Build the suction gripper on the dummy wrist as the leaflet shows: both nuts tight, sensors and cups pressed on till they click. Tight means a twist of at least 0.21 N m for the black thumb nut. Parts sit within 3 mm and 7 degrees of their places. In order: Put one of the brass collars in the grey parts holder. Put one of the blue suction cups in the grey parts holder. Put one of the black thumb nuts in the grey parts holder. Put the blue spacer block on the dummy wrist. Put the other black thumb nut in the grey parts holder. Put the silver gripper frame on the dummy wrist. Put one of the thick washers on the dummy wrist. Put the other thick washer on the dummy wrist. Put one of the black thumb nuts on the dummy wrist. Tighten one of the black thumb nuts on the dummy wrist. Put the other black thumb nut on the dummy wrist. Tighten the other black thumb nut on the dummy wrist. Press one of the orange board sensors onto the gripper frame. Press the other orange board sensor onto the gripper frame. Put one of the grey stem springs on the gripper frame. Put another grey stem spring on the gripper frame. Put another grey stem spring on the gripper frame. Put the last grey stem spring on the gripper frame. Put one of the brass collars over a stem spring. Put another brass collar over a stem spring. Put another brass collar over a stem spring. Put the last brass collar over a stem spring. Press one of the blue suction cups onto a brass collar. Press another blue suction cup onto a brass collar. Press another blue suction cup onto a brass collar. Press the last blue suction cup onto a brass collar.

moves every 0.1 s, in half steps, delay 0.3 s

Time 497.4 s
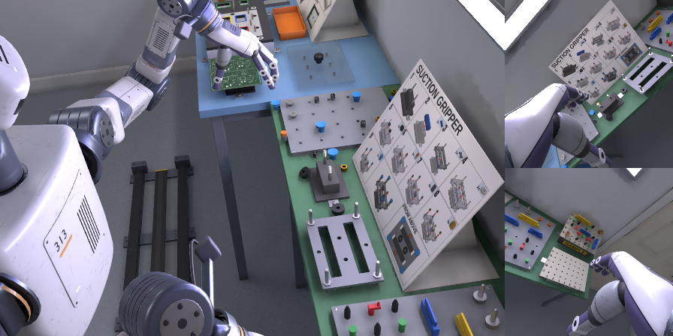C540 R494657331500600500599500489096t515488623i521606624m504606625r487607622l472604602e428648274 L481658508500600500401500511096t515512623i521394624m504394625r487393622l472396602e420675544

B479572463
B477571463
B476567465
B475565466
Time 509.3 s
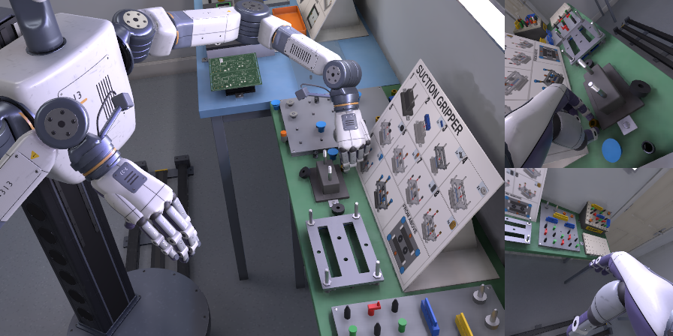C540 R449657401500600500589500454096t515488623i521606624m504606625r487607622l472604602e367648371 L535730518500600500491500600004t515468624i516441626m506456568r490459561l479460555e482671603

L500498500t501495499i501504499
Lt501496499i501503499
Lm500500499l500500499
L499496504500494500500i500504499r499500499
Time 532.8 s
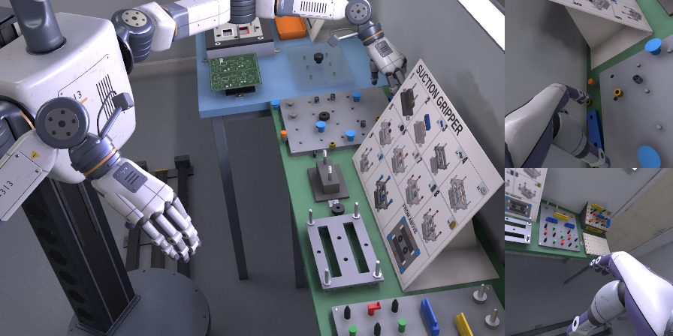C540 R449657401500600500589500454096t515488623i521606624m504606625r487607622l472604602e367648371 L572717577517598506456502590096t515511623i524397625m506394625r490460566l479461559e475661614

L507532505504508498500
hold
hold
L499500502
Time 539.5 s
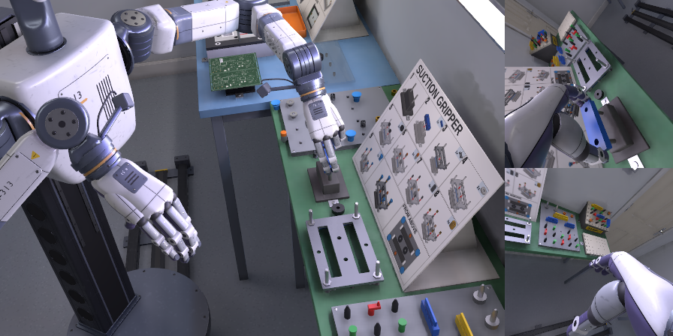C540 R449657401500600500589500454096t515488623i521606624m504606625r487607622l472604602e367648371 L522711506522597504488499599084t515504624i523404625m506404625r490457556l478459551e482664605

L500538500
L499546502t500473501i500512501
L500538500t500480502i500509501m500511500
L498524499t500493501i500503500m500504500
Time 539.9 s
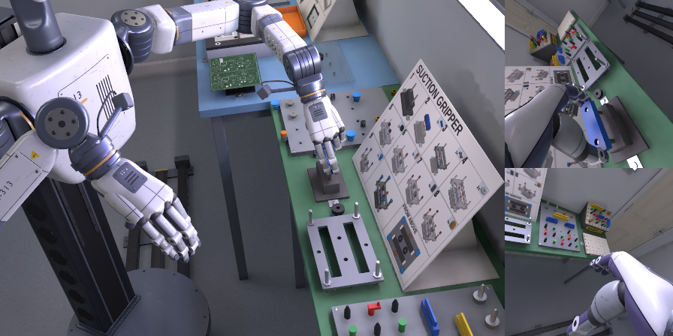C540 R449657401500600500589500454096t515488623i521606624m504606625r487607622l472604602e367648371 L523713506522597504488499599084t515504624i523404625m506404625r490457556l478459551e482665605

Lt500501500i500499500m500499500
Lt500503500i500497500m500497500
Lt500504500i500495500m500495500
Lt500506499i500493500m500491500r500502503l500500503
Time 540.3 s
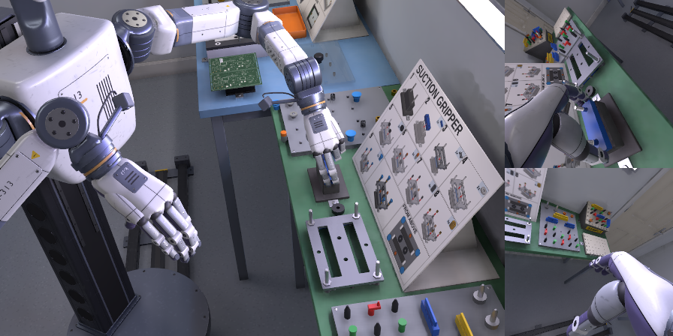C540 R449657401500600500589500454096t515488623i521606624m504606625r487607622l472604602e367648371 L523720506522597504488499599086t515505624i524404625m506404625r490457556l478459551e482667604

Lt500504499i500494499m500494500r500503504l500501503
Lr500502506l501502506
Ll500501504
Ll500500503
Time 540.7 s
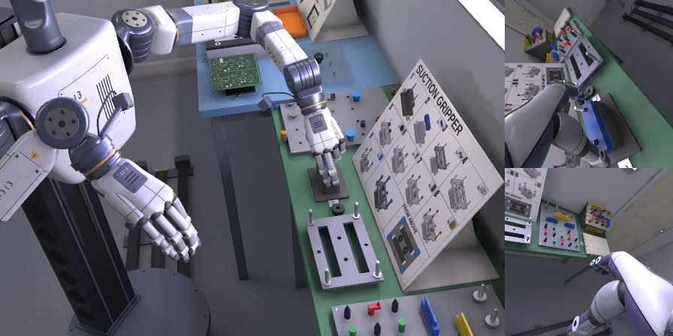C540 R449657401500600500589500454096t515488623i521606624m504606625r487607622l472604602e367648371 L522720506522597504488499599096t515511624i524397625m507396626r490458558l478459552e482667604

Lr500500502l500500502
Lr500500502
Lr500500502
Lr500500502l500500501
L500486500
L500464500
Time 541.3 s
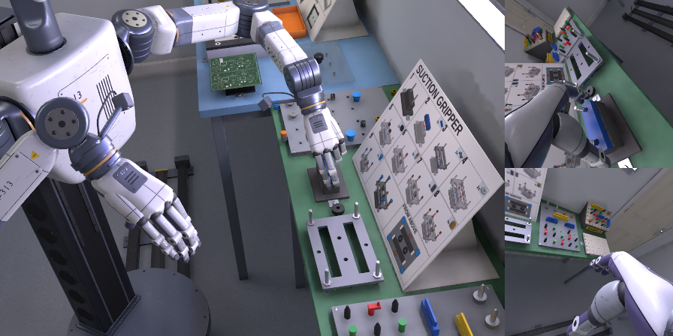C540 R449657401500600500589500454096t515488623i521606624m504606625r487607622l472604602e367648371 L522720506522597504488499599096t515512623i524395624m507395625r490460564l478460558e482667604

L498450496500492500500t500496501i500505501m500504500
L492456490499480502500e506484499
L486474481495468504500t500494501i500507501m500505500e507492493
L481490475494462505500t500494500i500505500m500505500
L479504474494462505500t500495500i500505500m500505500
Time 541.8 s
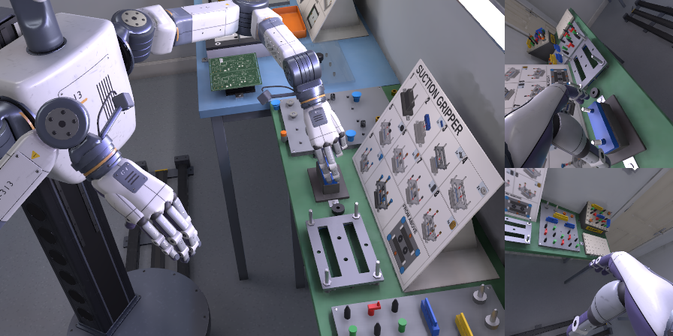C540 R449657401500600500589500454096t515488623i521606624m504606625r487607622l472604602e367648371 L522714506522597504486499599096t515511623i524396625m507396625r490460566l478460559e482666605

L480510472495462504500t500495500i500504500m500505500
L480514472495462504500t500494500i500505500m500511500
L481514470494462505500t500494500i500505500m500505500
L487514469494462505500t500492500i500506500m500507500
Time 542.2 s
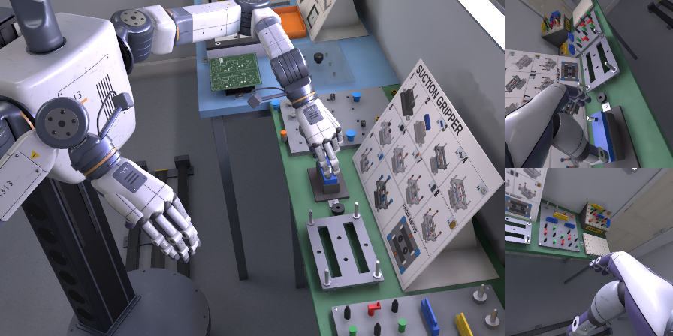C540 R449657401500600500589500454096t515488623i521606624m504606625r487607622l472604602e367648371 L519711501518598506463501593085t515503624i524404625m506402625r490460566l478460559e484666602

L494516469495462504500t500490500i500505500r500500499l501500500
L501516470495462504500t500496500i500504500m500504500r500500501
L510516471495462504500t500499500m500501500
L516516472494462505500t500490500i500506500m500506499r500500499l500500499
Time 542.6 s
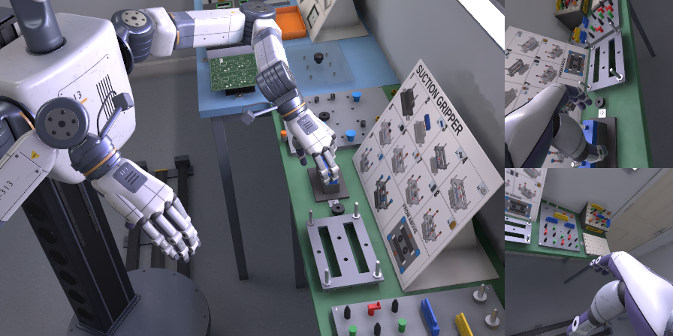C540 R449657401500600500589500454096t515488623i521606624m504606625r487607622l472604602e367648371 L515714496513599506440503580071t515496624i524410625m506410625r490460566l478460559e487670596

L521516473494462505500t500496500i500504500m500505500r499500500l500501500e514514451
L526514476495462504500t500496500i500505500m500505500
L528512480495464504500t500497500i500505500m500505500r500500501
L527514482497464505500i500505500m500505500
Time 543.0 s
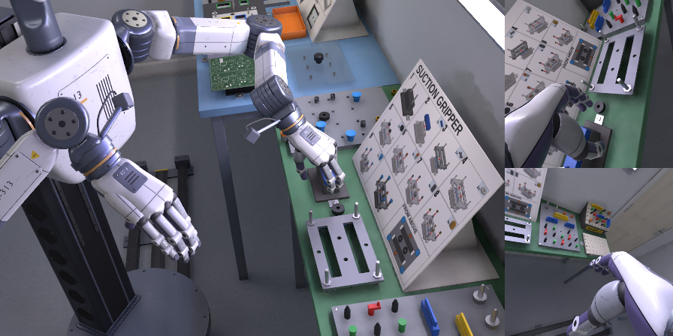C540 R449657401500600500589500454096t515488623i521606624m504606625r487607622l472604602e367648371 L516717490508600505421503562059t515490624i524415625m506415625r490460566l479460559e489676586

L528512480497464505500t500499500i500501500m500501500
L525514481495464504500t501486498i499507499m500507499r500500498l500499499
L521520483495468504500t499500500i500501500m500501500r500500499l500500501
L514520490496476502500t500492499i500506499m500505499r500500499l500500499
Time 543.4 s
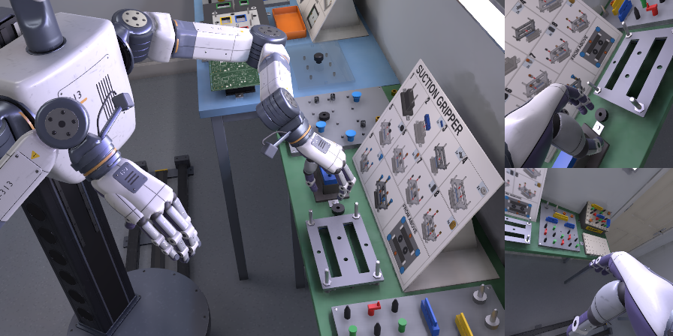C540 R449657401500600500589500454096t515488623i521606624m504606625r487607622l472604602e367648371 L522720485503600503408502539046t515484624i524422625m506422625r490460566l479461559e491678577

L508512496t499506501i500499501m500498501r500500501l500500501
Li500499500
hold
hold
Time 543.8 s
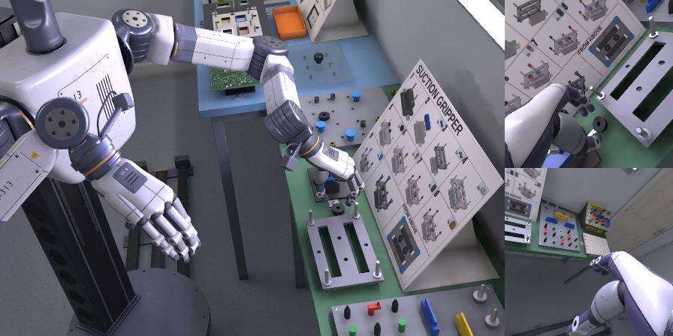C540 R449657401500600500589500454096t515488623i521606624m504606625r487607622l472604602e367648371 L526723482500600500402500518037t515478624i523426625m506426625r490460565l478461559e492682570

L501516503
L501530503
L501536503
L500526500
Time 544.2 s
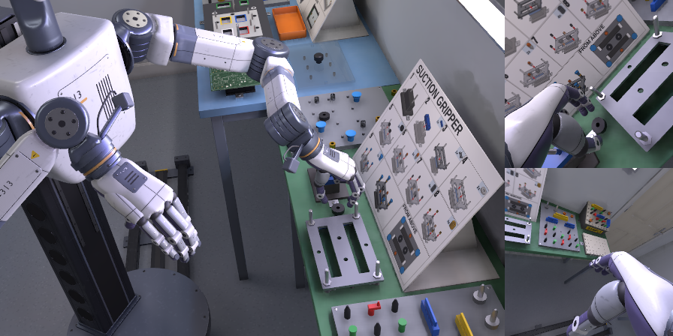C540 R449657401500600500589500454096t515488623i521606624m504606625r487607622l472604602e367648371 L526724482500600500401500517042t514482625i523425625m506424626r490460566l478461560e492682570

L500516500
hold
hold
Lt501494500i500505501m500507500
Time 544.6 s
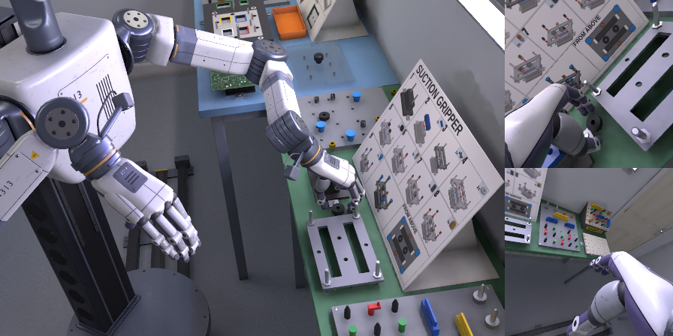C540 R449657401500600500589500454096t515488623i521606624m504606625r487607622l472604602e367648371 L526730482500600500401500517042t514482625i523425625m506424626r490460566l478461560e491685570

Li500510501m500511500
Lt501493500i500505500m500506500
Lt500494499i500506499m500505499
Lt500495500
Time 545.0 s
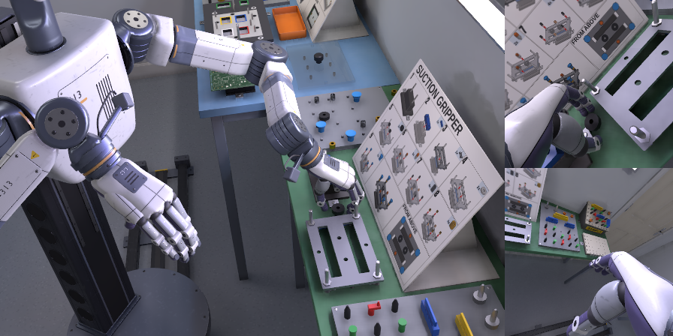C540 R449657401500600500589500454096t515488623i521606624m504606625r487607622l472604602e367648371 L526730482500600500401500517038t515480625i524427626m506428626r490460566l478461560e490685570

L500498500t500496499
L500492500t501489497i499506498m500505498r500500498l501500498
L500482500t502482494i499510497m500508497r500500497
L500476500t502484495l501500497
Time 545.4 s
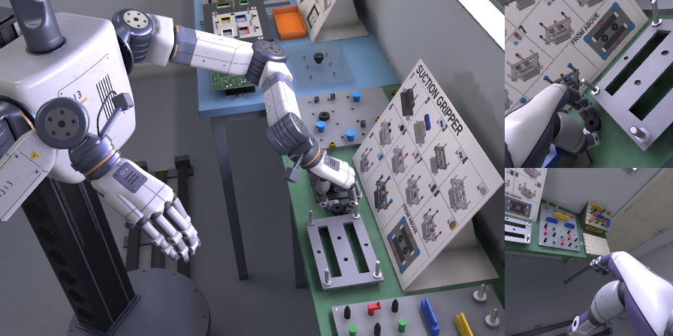C540 R449657401500600500589500454096t515488623i521606624m504606625r487607622l472604602e367648371 L526730482500600500401500517025t515474625i524434625m506435625r490460566l478461560e490685570

Li499510498m499507498r500500497e506486499
L500494500t502486496r500500497l501500497
Lt501492499i498508498m500502500r500500497
Lt501494499m501500500r500500497l500500498
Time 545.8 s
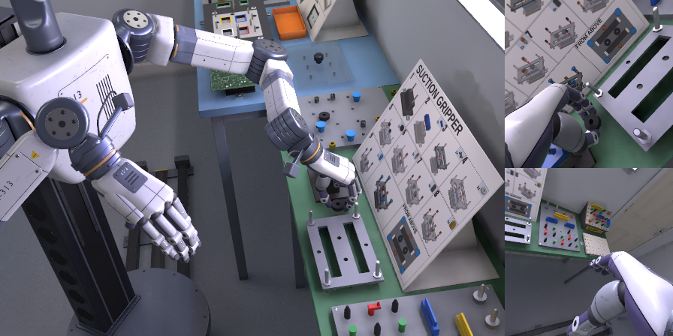C540 R449657401500600500589500454096t515488623i521606624m504606625r487607622l472604602e367648371 L526727482500600500401500517020t515471623i524434625m507438624r490460563l479461557e491684570

Lt502495499i499506498m500498500r500500497l500500498
L500486500t502496499i499504499m500498501l500499498
L499460502t502497499m500498501r500499499
L497430512i499505499r499498500
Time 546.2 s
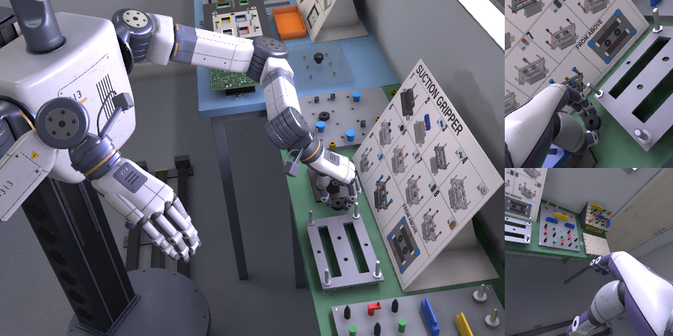C540 R449657401500600500589500454096t515488623i521606624m504606625r487607622l472604602e366648371 L526727482500600500401500517020t514472624i524434625m506439624r490460560l479461554e491683570

L492412529498498499500l500499500
L487416554497498498500t501495499m500501499
L481438584498498496500t501493499i499505499m500502499r500499499
L479464605t501491498i499506498m500503499r500499498l500500499e475470604
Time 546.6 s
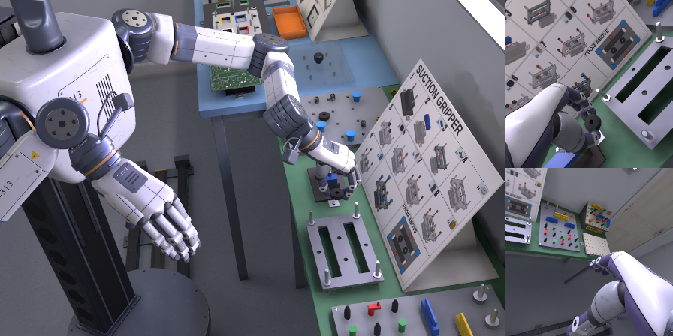C540 R449657401500600500589500454096t515488623i521606624m504606625r487607622l472604602e366648371 L526717484500600500401501517023t515473624i524434625m506436625r490459558l479460553e492680571

L477482615498498499500t502490498i499507498m500503499e462470617
L474492616498498499500r500499498l500499499e449470620
L473496617497498498500t502492498m500502499l500499499e435464623
L474500616t501494499i499505499m500501500
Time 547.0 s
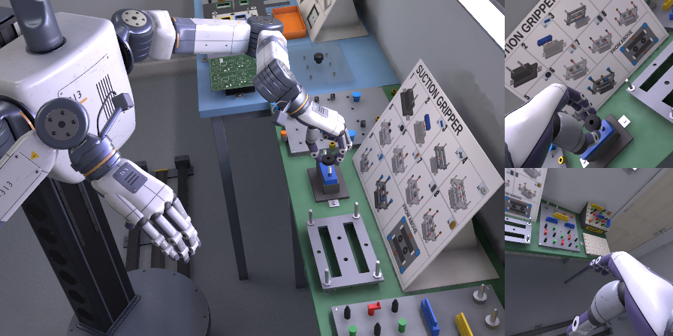C540 R449657401500600500589500454096t515488623i521606624m504606625r487607622l472604602e366648371 L522706501503600498401503516022t515473624i524435625m506437625r490458557l478459552e490674585

L474506616498498499500
L477526608498498499500t501495499
L481556591497498498500r500500501
L486580563497498498500t501495499i499504499m500501500l501501501
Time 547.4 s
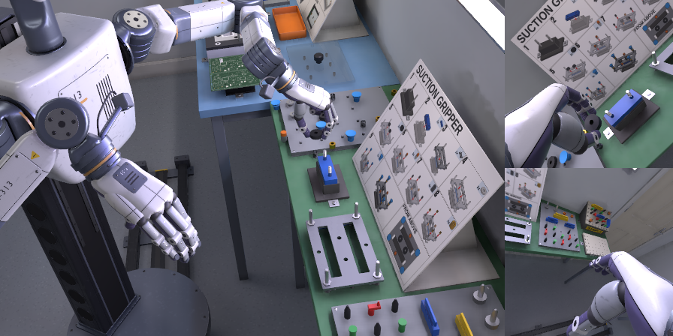C540 R449657401500600500589500454096t515488623i521606624m504606625r487607622l472604602e367648371 L517705524505600496401505514022t515473624i524434625m506437625r490457556l478458551e478667609

L493586532498498499500
L498576511t501496499r500500501l501501501
L501554503i500504499m500500499r500501501l500500501
L500530500t500498500i500502500m500500499
